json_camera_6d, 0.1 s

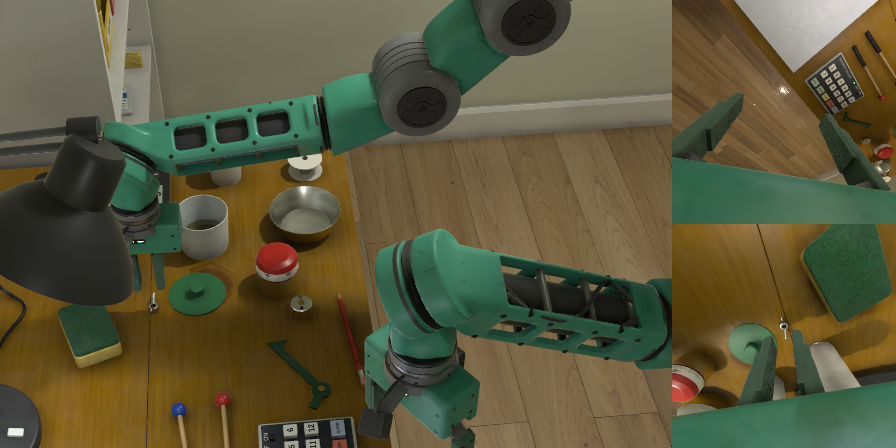R -265 89 1593, 1 73 69, -100 5 -4, 22. L 82 228 1144, 1 73 69, -65 -52 56, 104. Base. Camera 1205, -1 -73 -69
{"right": {"position": [-0.265, 0.089, 1.593], "rotation": [0.066, 0.685, -0.726, -0.998, 0.054, -0.040], "gripper": 0.022}, "left": {"position": [0.082, 0.228, 1.144], "rotation": [-0.760, 0.453, -0.467, -0.650, -0.517, 0.557], "gripper": 0.104}, "base": [0.000, 0.000, 0.000]}

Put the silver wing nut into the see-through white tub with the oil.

{"right": {"position": [-0.265, 0.099, 1.602], "rotation": [0.066, 0.685, -0.726, -0.998, 0.054, -0.040], "gripper": 0.022}, "left": {"position": [0.082, 0.228, 1.144], "rotation": [-0.760, 0.453, -0.467, -0.650, -0.517, 0.557], "gripper": 0.104}, "base": [0.000, 0.000, 0.000]}
